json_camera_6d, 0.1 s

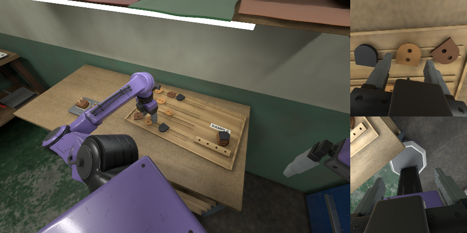R 254 130 241, 0 63 78, 64 59 -48, 94. L -127 1 708, 0 63 77, -74 -52 43, 62. Base. Head 50 51. Camera 597, 0 -63 -78
{"right": {"position": [0.254, 0.130, 0.241], "rotation": [0.765, -0.500, 0.406, 0.644, 0.594, -0.483], "gripper": 0.094}, "left": {"position": [-0.127, 0.001, 0.708], "rotation": [-0.678, 0.570, -0.465, -0.735, -0.524, 0.430], "gripper": 0.062}, "base": [0.000, 0.000, 0.000], "head": [0.871, 0.888]}

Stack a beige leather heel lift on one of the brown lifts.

{"right": {"position": [0.254, 0.130, 0.241], "rotation": [0.765, -0.499, 0.406, 0.644, 0.594, -0.483], "gripper": 0.094}, "left": {"position": [-0.127, 0.013, 0.723], "rotation": [-0.678, 0.572, -0.462, -0.735, -0.525, 0.429], "gripper": 0.062}, "base": [0.000, 0.000, 0.000], "head": [0.870, 0.888]}
